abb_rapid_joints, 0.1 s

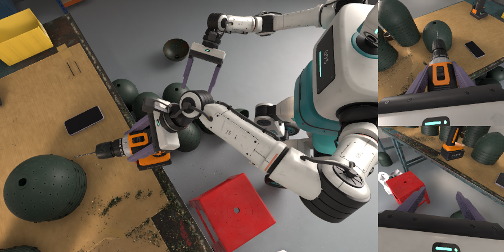R joints 52 16 -40 88 -103 72 -33, 540 72 121, 14 81 -57, 99 -17 0, 94. L joints -45 138 45 87 77 -59 -109, 671 382 260, 67 31 -67, 42 -91 0, 66. Torso joints 205. Camera 460 529 861, 9 -37 -92, -98 -21 -1
T_ROB_R: MoveAbsJ [52.5,15.8,-39.6,88.2,-102.6,72.2,-33.0], vmax, fine, tool0;
T_ROB_R: g_MoveTo 94.1;
T_ROB_L: MoveAbsJ [-45.1,138.2,45.2,87.4,77.5,-59.0,-108.7], vmax, fine, tool0;
T_ROB_L: g_MoveTo 65.6;
Set_torso [204.8];

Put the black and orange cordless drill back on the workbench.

T_ROB_R: MoveAbsJ [52.6,15.8,-39.7,88.3,-102.6,72.4,-32.8], vmax, fine, tool0;
T_ROB_L: MoveAbsJ [-49.0,139.3,44.1,79.3,78.5,-57.5,-110.5], vmax, fine, tool0;
T_ROB_L: g_MoveTo 56.1;
